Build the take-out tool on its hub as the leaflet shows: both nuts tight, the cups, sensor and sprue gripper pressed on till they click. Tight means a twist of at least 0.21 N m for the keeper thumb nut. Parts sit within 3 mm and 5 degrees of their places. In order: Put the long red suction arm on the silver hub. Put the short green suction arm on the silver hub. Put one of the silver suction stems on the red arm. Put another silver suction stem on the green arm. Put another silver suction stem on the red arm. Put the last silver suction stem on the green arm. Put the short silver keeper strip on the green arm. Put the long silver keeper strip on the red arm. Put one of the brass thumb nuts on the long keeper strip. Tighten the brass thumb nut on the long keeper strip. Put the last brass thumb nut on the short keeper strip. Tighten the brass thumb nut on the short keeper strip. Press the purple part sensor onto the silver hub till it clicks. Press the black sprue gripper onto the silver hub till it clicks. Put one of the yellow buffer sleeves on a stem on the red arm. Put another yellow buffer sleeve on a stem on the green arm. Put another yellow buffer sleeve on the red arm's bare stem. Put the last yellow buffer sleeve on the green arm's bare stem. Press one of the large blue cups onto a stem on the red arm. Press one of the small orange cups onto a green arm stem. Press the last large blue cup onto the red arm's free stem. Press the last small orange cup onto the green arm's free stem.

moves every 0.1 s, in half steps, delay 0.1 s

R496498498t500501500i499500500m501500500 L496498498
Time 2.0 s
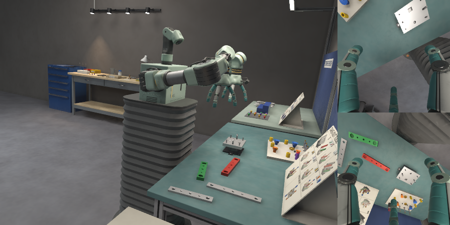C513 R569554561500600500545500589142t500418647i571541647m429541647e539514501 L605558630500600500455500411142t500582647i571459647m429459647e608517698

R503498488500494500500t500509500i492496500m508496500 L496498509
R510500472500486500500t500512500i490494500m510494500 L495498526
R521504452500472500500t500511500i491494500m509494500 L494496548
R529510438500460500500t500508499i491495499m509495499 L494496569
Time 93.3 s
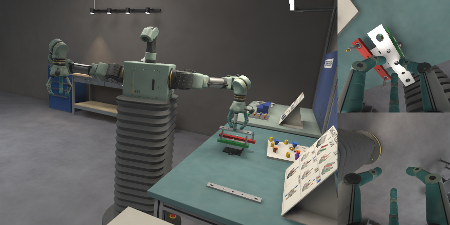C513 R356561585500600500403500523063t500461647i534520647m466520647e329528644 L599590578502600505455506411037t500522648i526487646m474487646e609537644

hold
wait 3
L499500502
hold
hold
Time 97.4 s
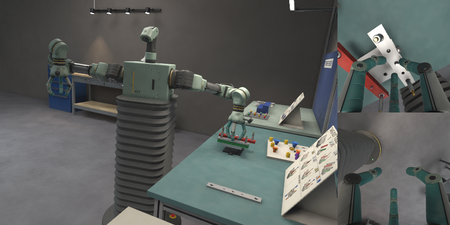C513 R356561585500600500403500523063t500461647i534520647m466520647e329528645 L599606580494599490455488412037t500522648i526487646m474487646e600553655

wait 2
Lt500491497i500498501m500498501
Lt500497499i500499500m500499500
L502496501t500501500i501500500m499500500
L501492503t500504500i502500499m498500499
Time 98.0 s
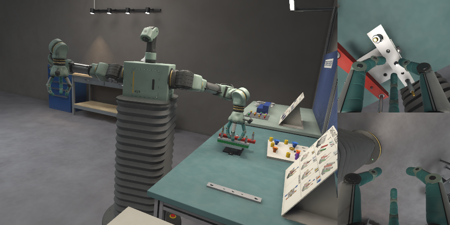C513 R356561585500600500403500523063t500461647i534520647m466520647e329528645 L599606579494599490455488412037t500521648i526486647m475486646e600553655

L502476501t500505500i504499500m496499500
L500458496t500506500i504498500m495498500
L493440475t500516499i511493500m489493500e524474469
L487434449503500499500t500516499i510493500m489493500e542472438
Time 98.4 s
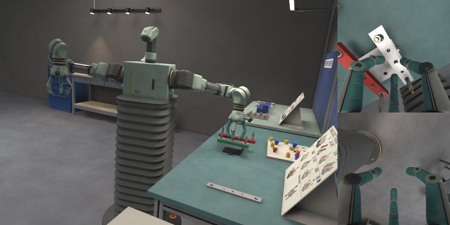C513 R356561585500600500403500523063t500461647i534520647m466520647e329528645 L599604579494599490455488412044t500526648i529485646m471485646e601551655

L479440414i506495500m494495500e557478398
L472452385i500499500m500499500e564478362
L468468364503500499500t500501500e562484337
L466480354503500497500e555482330
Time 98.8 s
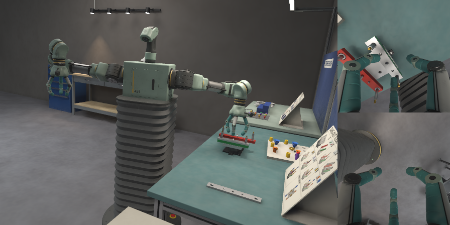C513 R356561585500600500403500523063t500461647i534520647m466520647e329528645 L597594569494599491455489411068t500541647i537479646m463479646e608548643

L465490351e541480326
L463494351503500497500e527474322
L462496352e514472329
L462496352503500497500
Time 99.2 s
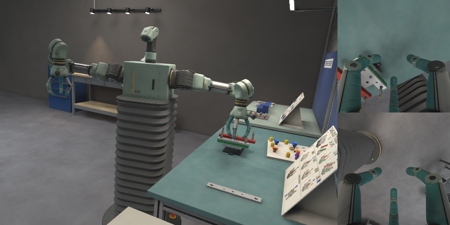C513 R356561585500600500403500523063t500461647i534520647m466520647e329528645 L592592546496600493455492411066t500541647i536480646m464480646e616544616

L464496353
L465498351502500496500
L464500353501500498500
L462502352503502499500
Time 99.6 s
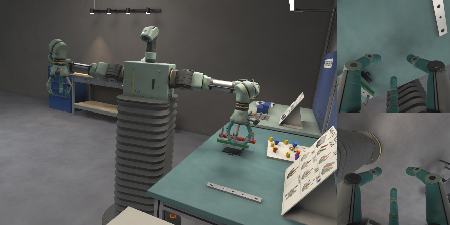C513 R356561585500600500403500523063t500461647i534520647m466520647e329528645 L586592523497600495455494411066t500541647i535480646m464480646e615538590

L462506352503502499500
L462512352
L463522355502500496500
L464534358
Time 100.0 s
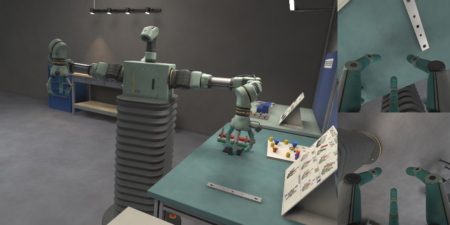C513 R356561585500600500403500523063t500461647i534520647m466520647e329528645 L581593500497600498454497411066t500541647i535480646m464480646e608530567

L467550370502500496500
L471566387
L479578419501500498500
L487580449
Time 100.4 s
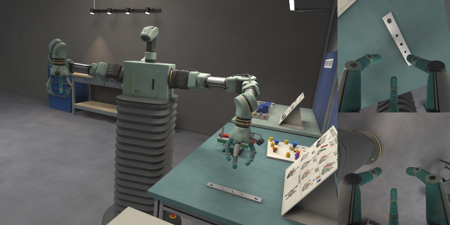C513 R356561585500600500403500523063t500461647i534520647m466520647e330528645 L575600479499600500454499411066t500541647i535480646m464480646e594529546

L495568476
L499552493
L500530500
hold
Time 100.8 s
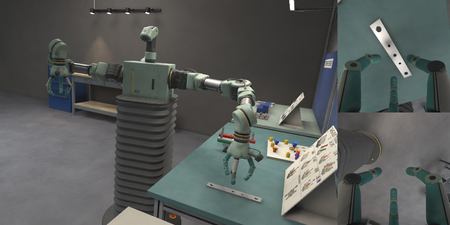C513 R356561585500600500403500523063t500461647i534520647m466520647e330528645 L574612472500600500454500411066t500541647i535480646m464480646e588534539

L499504502500500500500
hold
hold
hold
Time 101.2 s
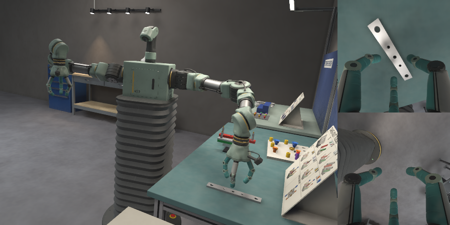C513 R356561585500600500403500523063t500461647i534520647m466520647e330528645 L574614472500600500454500411066t500541647i535480646m464480646e587536539

L501512503
L501526503
L501542503
L500548504
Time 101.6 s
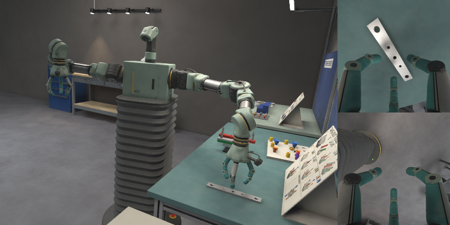C513 R356561585500600500403500523063t500461647i534520647m466520647e330528645 L574615472500600500454500411066t500541647i535480646m464480646e587536539

L501544503
L501536503
L499522502
hold
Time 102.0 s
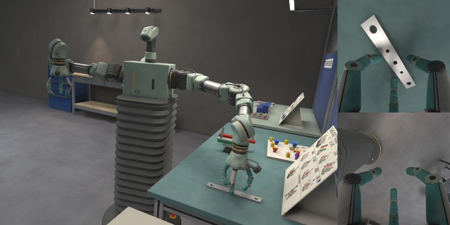C513 R356561585500600500403500523063t500461647i534520647m466520647e330528645 L574622472500600500454500411066t500541647i535480646m464480646e586540538

hold
hold
hold
Lt500488501i491505500m509505500
L501498503t500488502
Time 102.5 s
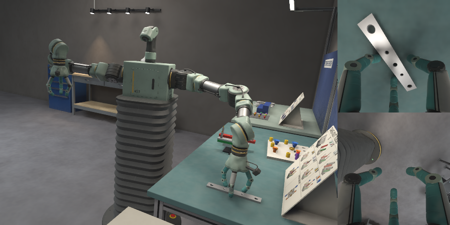C513 R356561585500600500403500523063t500461647i534520647m466520647e330528645 L574624472500600500454500411066t500541647i535480646m464480646e585541537

Lt500484499
Lt500482496i494504500m507504500
Lt500482495i494504500m506504500
Lt500483496i493505500m507505501
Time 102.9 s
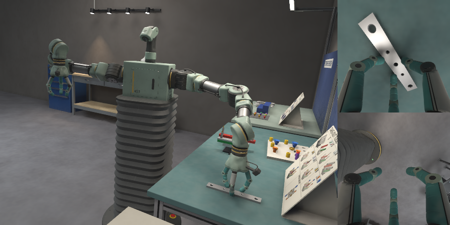C513 R356561585500600500403500523063t500461647i534520647m466520647e330528645 L574624472500600500454500411044t500526648i527484647m473484646e585541538

Li494506500m506507500
Li496507499m504507499
Li498508497m502508497
Li501508497m499508497
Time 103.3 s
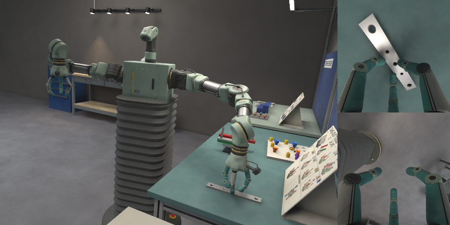C513 R356561585500600500403500523063t500461647i534520647m466520647e330528645 L574623472500600499454499411035t500518647i524484648m476484648e585541538

Li504508497m496508497
hold
hold
hold
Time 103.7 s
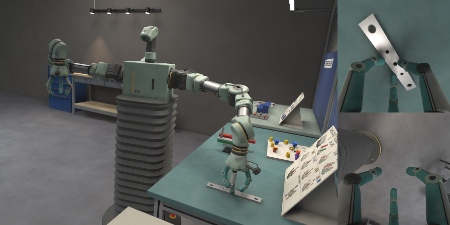C513 R356561585500600500403500523063t500461647i534520647m466520647e330528645 L574623472499600499454499411038t500519647i526484646m474484646e585541538

hold
B496502499
B489505498
B480510497
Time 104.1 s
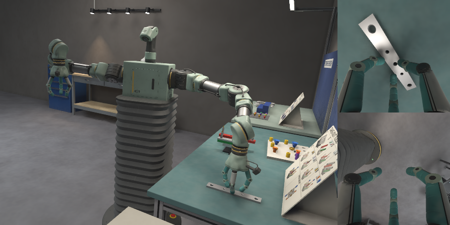C513 R356562586500600500403500523063t500461647i534520647m466520647e330528646 L574623472500600499454499411038t500519647i527484646m473484646e586541538

B472514496
B465518494
B458521493
B451524492
